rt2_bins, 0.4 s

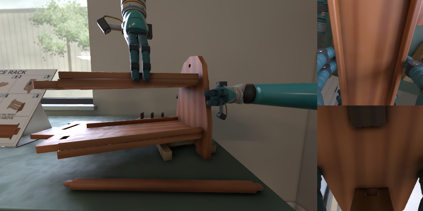R 488 -161 151, -12 99 -5, -99 -12 0, 126, tips 0 -79 143, 12 83 141, -12 78 144. L 466 -3 203, 1 -4 -100, 99 13 0, 94, tips 0 56 146, 12 -54 147, -12 -54 147. Base. Head -9 6. Camera 178 -13 159, 98 -15 -10, -15 -99 0

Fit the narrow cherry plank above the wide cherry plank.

0 128 128 128 128 128 128 0 128 128 128 128 128 128 128 128 128 128 128 126 126 128 128 96 128 131 128 128 125 128 128 126 128 128 128 128 128 128
